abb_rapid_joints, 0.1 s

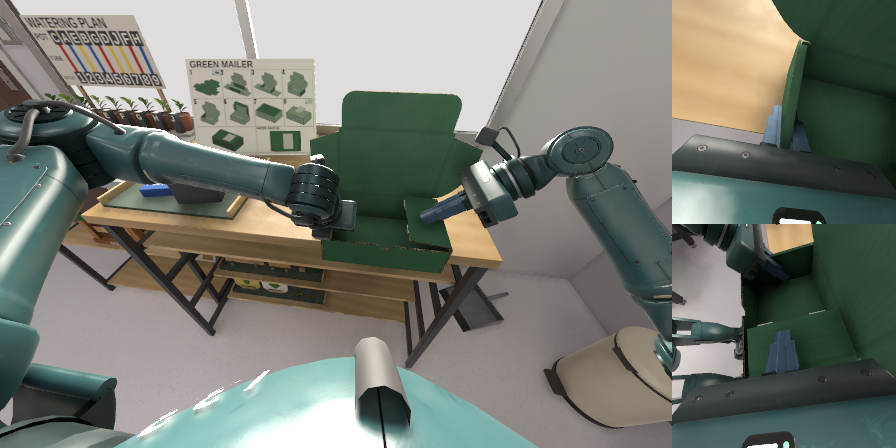R joints 50 41 -31 105 99 -87 141, 452 -116 90, 1 75 -66, 100 -1 0, 0. L joints 99 31 -103 120 -122 80 -85, 469 75 26, 57 0 -82, -1 -100 0, 9. Torso joints 255. Base. Head 8 43. Camera 111 12 369, 72 10 -68, 14 -99 0
T_ROB_R: MoveAbsJ [49.9,40.9,-30.7,104.9,99.3,-87.4,141.1], vmax, fine, tool0;
T_ROB_R: g_MoveTo 0.0;
T_ROB_L: MoveAbsJ [99.3,30.5,-102.6,120.3,-122.2,80.2,-85.5], vmax, fine, tool0;
T_ROB_L: g_MoveTo 9.0;
Set_torso [255.5];
Set_base [0.0,0.0,0.0];
Set_head [8.1,43.0];

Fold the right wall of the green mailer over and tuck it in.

T_ROB_R: MoveAbsJ [50.8,40.5,-33.3,105.4,96.2,-88.3,142.1], vmax, fine, tool0;
T_ROB_R: g_MoveTo 0.5;
T_ROB_L: MoveAbsJ [99.3,30.4,-102.6,120.3,-122.4,80.1,-85.4], vmax, fine, tool0;
T_ROB_L: g_MoveTo 0.0;
Set_base [0.0,0.1,0.0];
Set_head [7.9,42.9];
